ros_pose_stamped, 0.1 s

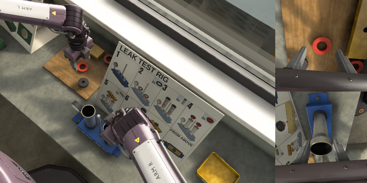R 396 -101 149, 0 35 -94, -100 0 0, 46. L 561 195 65, 0 0 -100, 100 0 0, 64. Base. Camera 196 -275 970, 40 21 -89, 61 -79 10
right_pose: {position: {x: 0.3961, y: -0.1009, z: 0.1493}, orientation: {x: -0.697, y: 0.695, z: 0.128, w: 0.125}}
right_gripper: {position: 0.0460}
left_pose: {position: {x: 0.5613, y: 0.1949, z: 0.0648}, orientation: {x: 0.707, y: 0.708, z: 0.000, w: 0.000}}
left_gripper: {position: 0.0644}
base: {forward: 0.0000, left: 0.0000, turn_left: 0.000}

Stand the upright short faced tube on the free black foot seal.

right_pose: {position: {x: 0.3961, y: -0.1009, z: 0.1498}, orientation: {x: -0.697, y: 0.695, z: 0.128, w: 0.126}}
right_gripper: {position: 0.0640}
left_pose: {position: {x: 0.5611, y: 0.1949, z: 0.0648}, orientation: {x: 0.707, y: 0.708, z: 0.000, w: 0.000}}
base: {forward: 0.0000, left: -0.0001, turn_left: 0.000}
